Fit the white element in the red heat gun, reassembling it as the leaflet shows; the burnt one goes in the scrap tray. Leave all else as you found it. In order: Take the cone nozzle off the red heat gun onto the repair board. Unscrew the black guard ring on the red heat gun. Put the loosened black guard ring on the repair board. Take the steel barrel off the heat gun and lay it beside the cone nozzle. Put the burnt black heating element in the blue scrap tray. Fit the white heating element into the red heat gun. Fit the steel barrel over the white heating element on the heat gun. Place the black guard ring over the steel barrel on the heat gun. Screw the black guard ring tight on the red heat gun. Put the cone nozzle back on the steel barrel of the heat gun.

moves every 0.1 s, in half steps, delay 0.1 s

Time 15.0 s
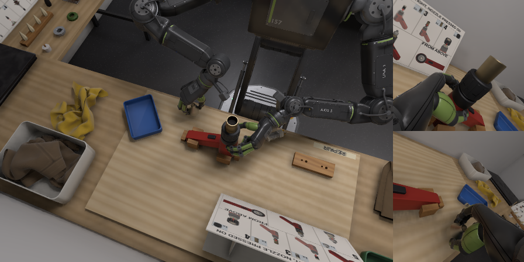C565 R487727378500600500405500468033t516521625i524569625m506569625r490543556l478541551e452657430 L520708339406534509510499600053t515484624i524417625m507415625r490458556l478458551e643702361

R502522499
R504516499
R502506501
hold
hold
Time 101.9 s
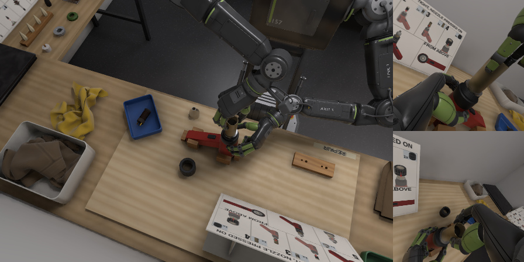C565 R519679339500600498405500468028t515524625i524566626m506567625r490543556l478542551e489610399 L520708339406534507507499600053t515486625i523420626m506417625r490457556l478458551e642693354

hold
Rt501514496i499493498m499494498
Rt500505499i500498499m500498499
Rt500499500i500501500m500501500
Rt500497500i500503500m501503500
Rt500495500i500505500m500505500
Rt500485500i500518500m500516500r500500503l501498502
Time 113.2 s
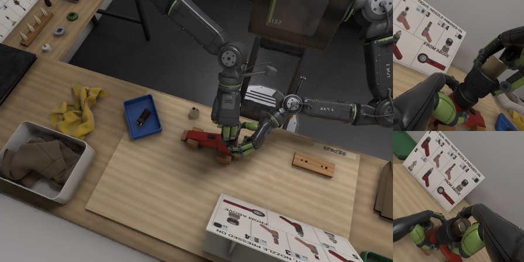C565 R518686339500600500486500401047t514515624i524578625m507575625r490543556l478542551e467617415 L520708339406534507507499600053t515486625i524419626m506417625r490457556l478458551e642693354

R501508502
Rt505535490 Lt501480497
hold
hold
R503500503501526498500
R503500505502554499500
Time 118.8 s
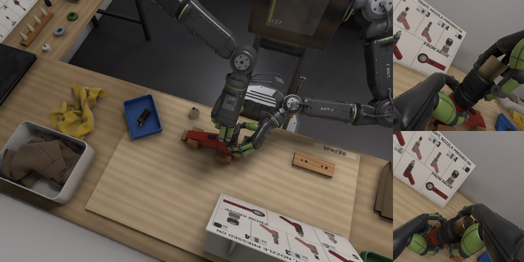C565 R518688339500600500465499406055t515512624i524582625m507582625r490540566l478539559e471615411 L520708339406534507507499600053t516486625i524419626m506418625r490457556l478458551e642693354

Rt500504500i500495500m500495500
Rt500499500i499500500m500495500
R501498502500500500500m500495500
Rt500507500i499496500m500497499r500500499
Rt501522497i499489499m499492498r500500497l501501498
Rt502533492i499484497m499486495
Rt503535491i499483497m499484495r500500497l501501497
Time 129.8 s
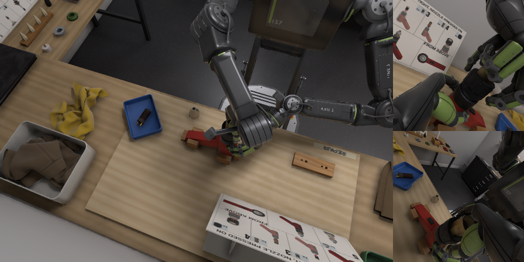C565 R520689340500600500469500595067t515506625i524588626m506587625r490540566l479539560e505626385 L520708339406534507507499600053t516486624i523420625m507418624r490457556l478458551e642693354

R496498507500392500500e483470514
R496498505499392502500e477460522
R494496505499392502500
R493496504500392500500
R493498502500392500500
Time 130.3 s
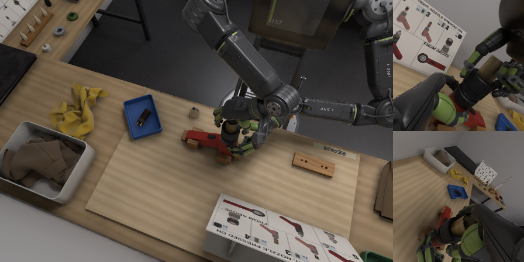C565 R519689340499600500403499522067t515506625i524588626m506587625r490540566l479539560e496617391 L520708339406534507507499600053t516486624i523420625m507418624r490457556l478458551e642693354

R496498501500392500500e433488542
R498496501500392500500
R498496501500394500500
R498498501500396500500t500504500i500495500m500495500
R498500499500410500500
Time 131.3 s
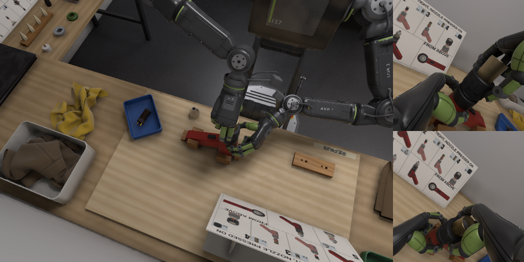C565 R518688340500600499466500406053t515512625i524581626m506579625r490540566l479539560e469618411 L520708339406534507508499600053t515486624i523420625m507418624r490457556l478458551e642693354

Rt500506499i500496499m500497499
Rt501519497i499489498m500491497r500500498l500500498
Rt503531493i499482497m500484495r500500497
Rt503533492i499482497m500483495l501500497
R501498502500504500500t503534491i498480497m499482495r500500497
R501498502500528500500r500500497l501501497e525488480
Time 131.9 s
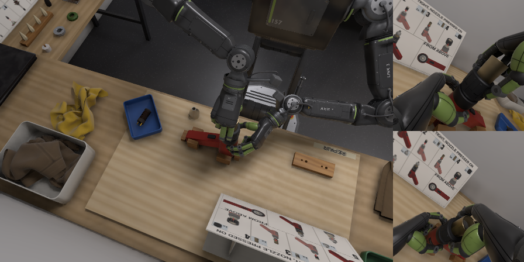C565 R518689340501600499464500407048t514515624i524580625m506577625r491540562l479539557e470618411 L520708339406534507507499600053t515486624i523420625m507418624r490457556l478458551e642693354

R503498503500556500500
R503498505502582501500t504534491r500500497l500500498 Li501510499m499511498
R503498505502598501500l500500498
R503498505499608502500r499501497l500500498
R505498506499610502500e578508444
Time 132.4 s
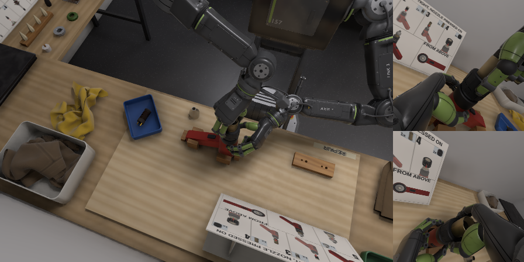C565 R518689340500600499410500457048t514515624i524579625m505576625r490540558l479540553e485616398 L520708339406534507508499600053t516487624i524420626m506418624r490457556l478458551e642693354

R505498506500610500500l500501498
R505498506500608500500
R505500506502608501500r500501499
R505500504502606501500
R504500501500606500500r500501499l500501499
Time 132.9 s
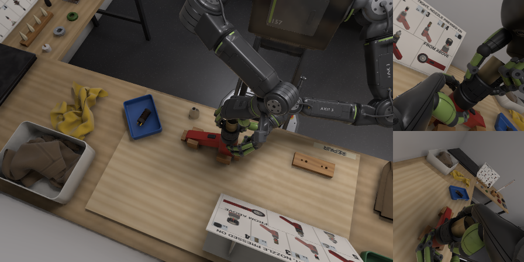C565 R520689341500600500417500555048t515515624i524579625m505576625r490542557l479541551e500623387 L520708339406534507508499600053t515487624i525420626m506418624r490457556l478458551e642693354

R504500501500608500500e531530480
R501500502500610500500e525518487
R502500501500608500500
R500500500500608500500
R498500499500608500500m500485496r500501500
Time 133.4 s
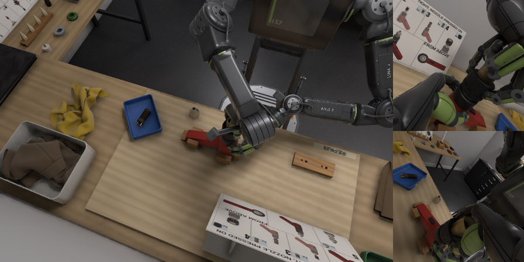C565 R521689340500600500502500600048t515514624i524579625m505575625r490542556l478542551e503630384 L520708339406534507508499600053t515487624i525420626m506418624r490457556l478458551e642693354

R498500499500610500500e451504516
R500500500501606498500
R500500500501590498500
R499500502501570498500t502527494i499486498m501489497
R501500502501540498500t501509499i500495499m500496499
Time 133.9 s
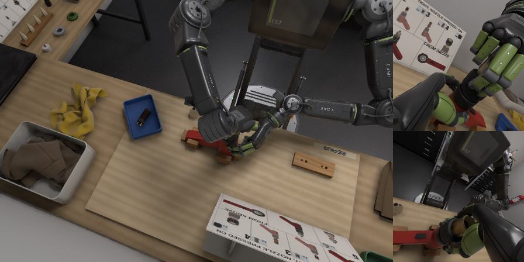C565 R520689339499600501575500566048t515514624i524579625m505575625r490543556l478542551e491629389 L520708339406534507507499600053t515487624i525420626m506418624r490457556l478458551e642693354

Rt500499500i500501500m500501500
Rt501497500i499504500m499503500
R503500503498500499500t501496500i499506500m500506500
Rt501492500i500510500m500511500r500498503l500498504
R499498502i500506500r500498506l500499503
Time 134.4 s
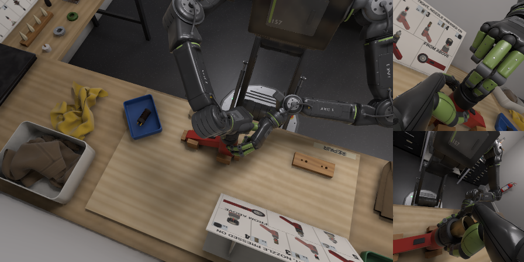C565 R520689339500600501582500557061t515507624i524585625m505582625r490542557l478541551e486628392 L520708339406534507507499600053t515487624i525420626m506418624r490457556l478458551e642693354

Rt500496500m501506500r500500505l501498506
R499498502500496500500t500501500r500500503 Lt502479496i498510499m499510499
R501498504500474500500i500499500r500500502l500500503
R503498505500448500500t500502500r500500502l500500502
R503498505500422500500r500500502l500500502
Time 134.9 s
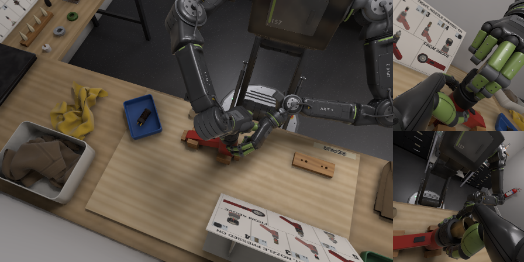C565 R520689339500600500570500572067t515505624i524587625m506587625r490541563l478540557e490630389 L520708339406534507507499600053t516486624i523419626m506417625r490457556l478458551e642693354

R502498507500404500500t500501500r500500502
R501498509499398502500
R501498509499396502500r500499501e555488485
R500496508499396502500r500499501
R498496508499396502500
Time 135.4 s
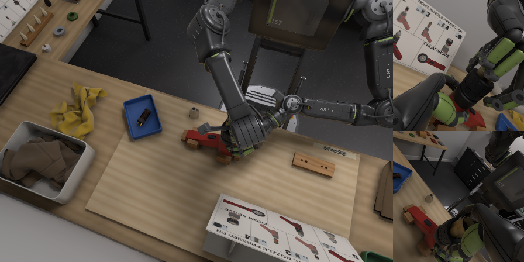C565 R521689340500600500484500599067t515506624i524587625m506588625r490541565l478539559e504628384 L520708339406534507507500600053t516486624i523419626m506417625r490457556l478458551e642693354

R496498507500396500500r500500501
R496498505500396500500
R495496503500398500500 Lt500480497i500511499
R495496503500398500500
R494498505500398500500
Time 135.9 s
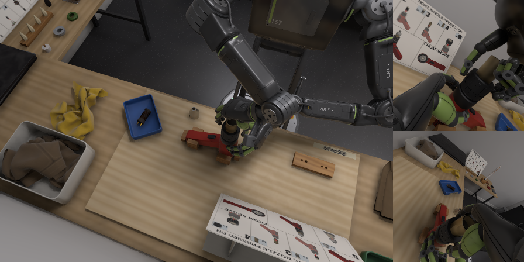C565 R520689340500600500409500542067t515506624i524587625m506588625r490540566l478539559e501619389 L520708339406534507507500600053t516486624i524419626m506417625r490457556l478458551e642693354

R494498505500398500500
R493498502500396500500e441484536
R494498500500396500500
R496498499500398500500
R498498499498398499500
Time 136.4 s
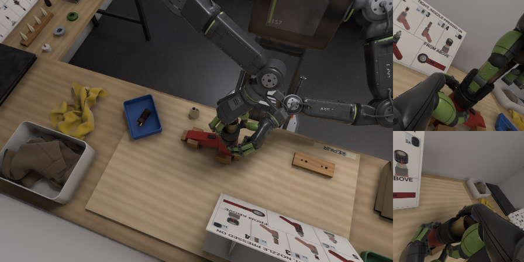C565 R518689340500600500414500449067t515506624i524587625m506588625r490541566l478539559e485614399 L520708339406534507507499600053t516486624i524419626m506418625r490457556l478458551e642693354

R498498499498396499500
R498498499500400500500t500506500i500495500m500495500
R498498499500414500500e441518551
R499496498499434498500i500495500m500495500
R499496498499464498500t500504500i500495500m500495500
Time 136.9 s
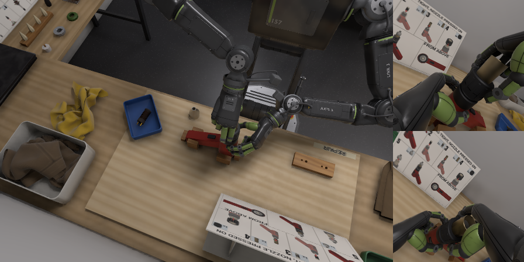C565 R518689339500600500481500402057t515511624i524582625m506583625r490541566l478539559e468617413 L520708339406534507507499600053t516486624i524419626m506418625r490457556l478458551e642693354

R498498499500488500500t500504500i500495500m500495500
Rt500504500i500495500m500495500
R501498502t500499500i500501500m500495500
Ri500501500m500495500
Rt500507500i499496500m500498500
Rt501521497i499489499m500491497r500500497l501500498
Rt502533493i499483497m499485495
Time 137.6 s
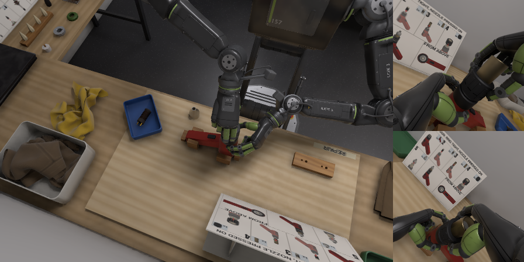C565 R518689339500600500486500401051t515513625i524579626m506577626r490541566l478539559e467618414 L520708339406534507507499600053t516486624i524420626m506418625r490457556l478458551e642693354

Rt503535491i499482496m499483494r500500497l501500497
Rt503535490i498481496m499482494r500500497
R501498502500514500500m500482495r500500497l500500498
R501498504500540500500r500500497l500500498
R500498506500570500500r500500497l500500498
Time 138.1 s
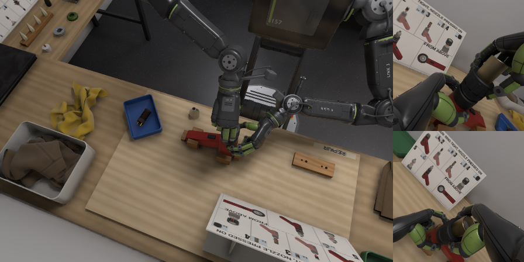C565 R518689339500600500482500402047t515515624i524578625m506576625r490540561l479539556e467618414 L520708339406534507507499600053t516486624i524420626m506418625r490457556l478458551e642693354

R502500507500592500500e567478445
R505500506500604500500r500501497l500501498
R505500506500608500500
R505502506500610500500
R505502506502610501500r499501499l500501499
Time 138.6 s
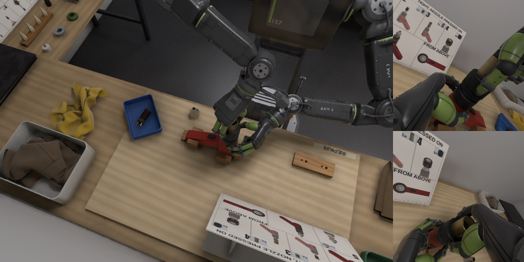C565 R518689340500600499410500456047t515515624i524578625m506576625r490541557l479540552e488615397 L520708339406534507507499600053t515486624i524420626m506418625r490457556l478458551e642693354

R505502506502610501500
R505502504502610501500e559532457
R505500504501608498500r500501499l500501499
R503500503501610498500
R504500501500608500500
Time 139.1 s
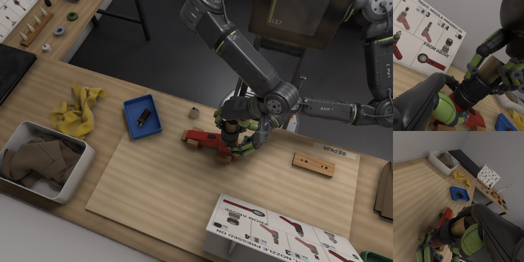C565 R519689340499600500411500545047t515515624i524578625m506576625r490542556l478542551e500621388 L520708339406534507507499600053t515487624i524420626m506418625r490457556l478458551e642693354

R504500501500608500500e525534480
R504500501500608500500e516526488
R504500501500608500500
R502502501500608500500
R498502499499608498500e457512510
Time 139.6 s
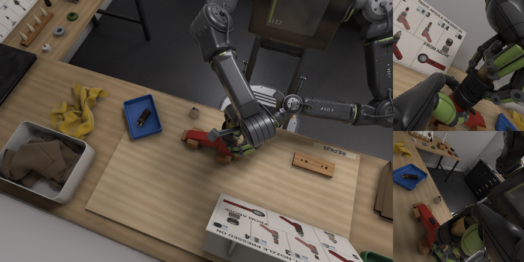C565 R521689340499600500501500600047t515514624i524578625m506575625r490542556l478542551e502631384 L520708339406534507507499600053t515487624i524420626m506418625r490457556l478458551e642693354

R498502499501600498500
R500502500501582498500
R502500501500558500500t505536491m499484495r500501500
R501500502500534500500
R501500502499522498500t509536491
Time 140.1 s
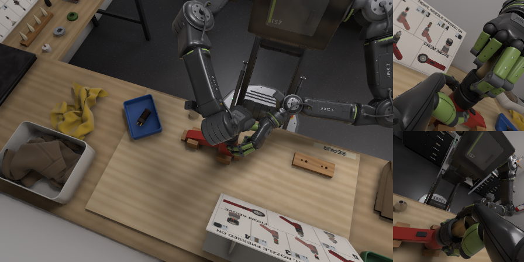C565 R520689339499600501568500573047t511514624i525577625m506575625r490543556l478542551e491630389 L520708339406534507507499600053t515487624i524420626m506418625r490457556l478458551e642693354

R501500502499522498500
R501500502498522499500
R501500502498518499500
R501500502500512500500t511537491
hold
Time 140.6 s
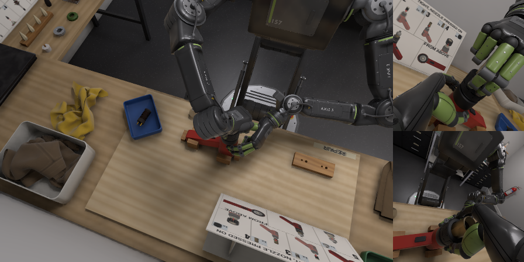C565 R520689339500600501579500561047t510514624i525576625m506575625r490543556l478542551e487629392 L520708339406534507507499600053t515487624i524420626m506418625r490457556l478458551e642693354

hold
Rt511529495i497488498m499487497
Rt504510499i499496499m500496499 Lt499479496m500510498
Rt500499500i500501500m500501500
Rt500497500i500503500m500503500
Rt500496500i500505500m500505500
R501500502498502499500t503486500i499517500m500516500r500498503l500498503
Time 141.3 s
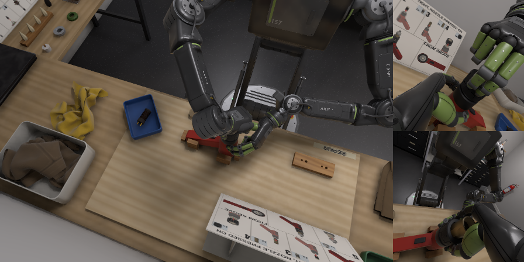C565 R520689339500600501580500559054t509510624i525579625m506578625r490543556l478542551e487629392 L520708339406534507507499600053t515486624i524420626m506418625r490457556l478458551e642693354

Rt504488500i499514500r500499503l500499503
Rt504493500i499509500r500498506l500499504
Rt503500500r500499504
Rt502502500l501498504
R499498502r500500502
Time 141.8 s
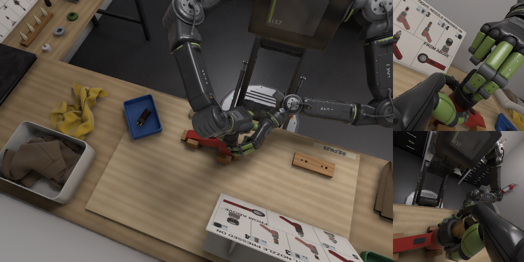C565 R520689339500600500581500559078t514500624i524593625m507592625r490541562l478540556e486629392 L520708339406534507507499600053t515486624i524420626m506418625r490457556l478458551e642693354

Rr500500502l501499503
R499494502r500500502
R501480502r500500502l500500502
R501462502r500500502
R499440504
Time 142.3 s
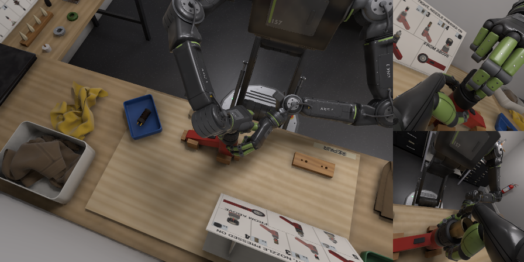C565 R520685339500600500581500559077t515501624i524593625m507592625r490541565l478539559e486627392 L520708339406534507507499600053t515486624i524420626m506418625r490457556l478458551e642693354

R496422505
R496416507500498500500
R493424510500494500500
R483450522500480500500
R469476539500464500500t500506500i500495500m500495500
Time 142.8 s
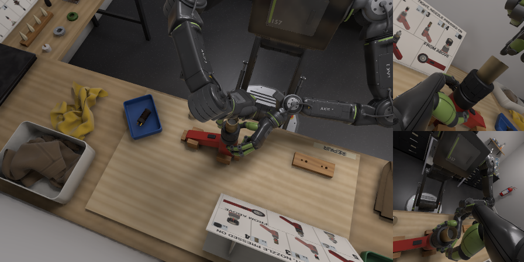C565 R519668340500600500579500562077t515501624i524593625m507592625r490541566l478539560e488620394 L520708339406534507507499600053t515486624i524420626m506418625r490457556l478458551e642693354

R458500556502442501500e485490514
R451516564502426501500i500495500m500495500e480492519
R455530559500416500500t500505501i500498500m500498500e479500514 Lt500479497i499511499
R460542550500414500500t500510500i500496500m500496499r500500498l501500498e482502511
R466552544502414501500t500501500i500499500m500499500r500499500l501500500e493492510
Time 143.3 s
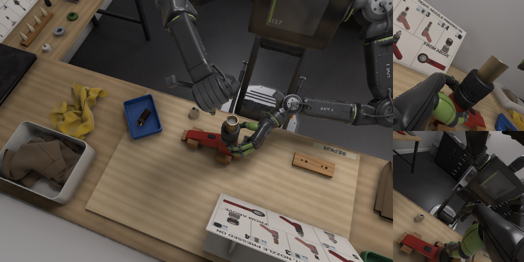C565 R506672355500600500520500598062t515510625i524587625m506586625r490541565l479539559e482617399 L520708339406534507507499600053t515486624i524420626m506418625r490457556l478458551e642693354

R466556542502412501500t500497500e490492514
R468554543501412502500t500495500l500500501
R471554541500414500500
R471556541500414500500
R469556539500414500500
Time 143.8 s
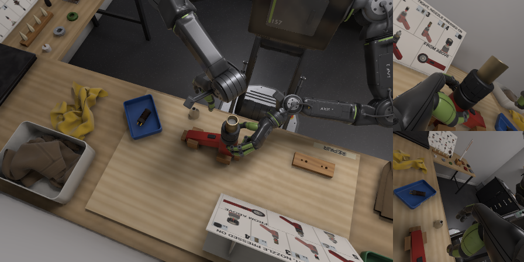C565 R498686365500600500449500586064t515508624i524586625m507586625r490540566l479539560e477617404 L520708339406534507507499600053t515486624i524420626m506418625r490457556l478458551e642693354

R469554541500412500500e465506533
R471552541500414500500e463504539
R472558537499414502500e456520541
R476566530499416502500e455538538
R486572519500420500500e463538531
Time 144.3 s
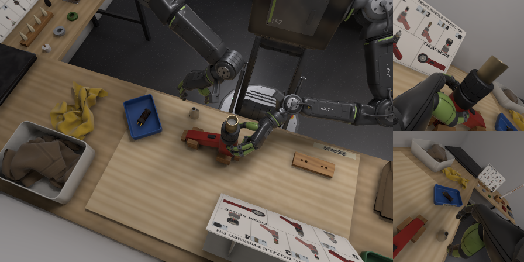C565 R490705376500600500401500513064t515508624i524586625m507586625r490540566l479539560e464622416 L520708339406534507507499600053t515486624i524420626m506418625r490457556l478458551e642693354

R495570509500428500500e470544522
R501554504500444500500e470552522
R501536502498464499500e475548522
R502518501498482501500e486528510
hold
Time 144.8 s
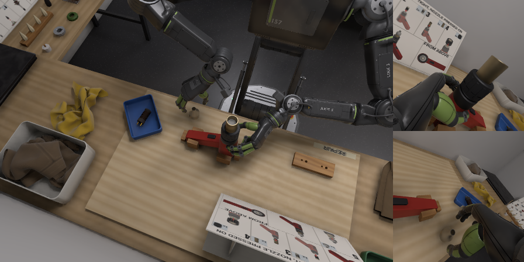C565 R489718377500600500405500469064t515508624i524586625m507586625r490540566l479539560e458632421 L520708339406534507507499600053t515486624i524420626m506418625r490457556l478458551e642693354

R502498501500500500500
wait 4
R499498502
hold
R500498500
R500498500
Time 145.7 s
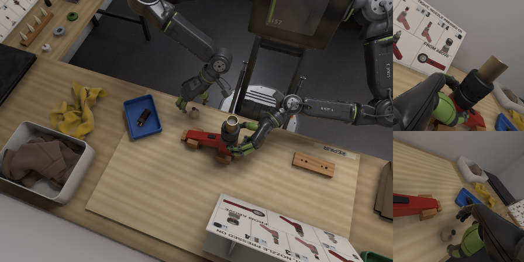C565 R489718377500600500405500469064t515508624i524586625m507586625r490540566l479539560e457633421 L520708339406534507507499600053t515486624i524420626m506418625r490457556l478458551e642693354

hold
hold
R500510506e495520503
R500522508e490536505
R500538508e494540498
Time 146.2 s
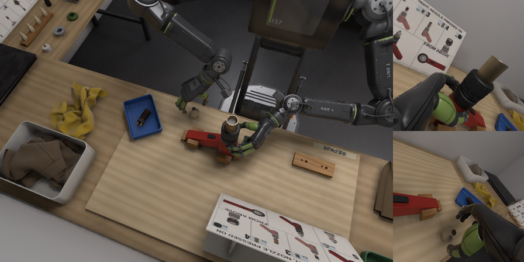C565 R489720377500600500405500469064t515508624i524586625m507586625r490540566l479539560e456637422 L520708339406534507507499600053t515486624i524420626m506418625r490457556l478458551e642693354

R499546504
R499542502
R502532501
R502526501
R501518502
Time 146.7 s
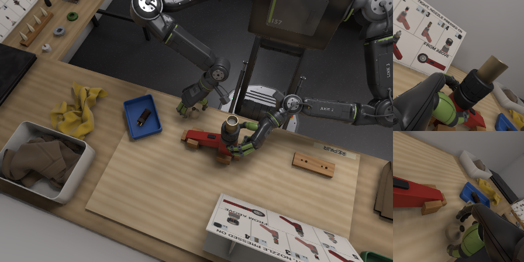C565 R488731377500600500405500469064t515508624i524586625m507586625r490540566l479539560e457644419 L520708339406534507507499600053t515486624i524420626m506418625r490457556l478458551e642693354

R501508502
hold
hold
Rt500505500i500495500m500495500
hold
Rt500505500i500495500m500495500
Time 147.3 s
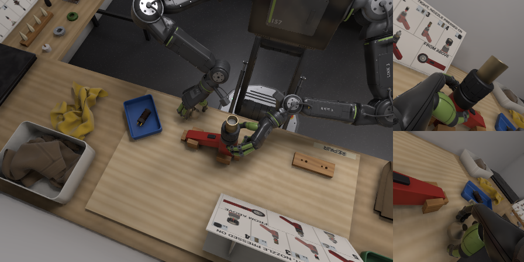C565 R488732378500600500405500469057t515511624i524583625m506583625r490540566l479539560e457645419 L520708339406534507507499600053t515486624i524420626m506418625r490457556l478458551e642693354

Rt500504500i500495500m500495500
Rt500504500i500495500m500495500
Rt500504500i500495500m500495500
Rt500504500i500495500m500495500
Rt500504500i500495500m500495500
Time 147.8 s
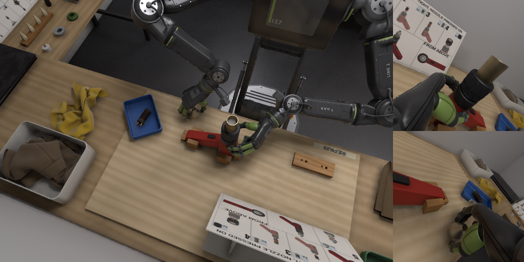C565 R488732378500600500405500469044t515516624i524575625m506575625r490540566l479539560e457645419 L520708339406534507507499600053t515486624i524420626m506418625r490457556l478458551e642693354

Rt500504500i500495500m500495500
Rt500504500i500495500m500495500
Rt500504500i500495500m500495500
Rt500501500i500499500m500499500
Rt501513498i499494499m500494498r500501499l500500499
Rt502526493i498489497m499489495r500500497l500500497
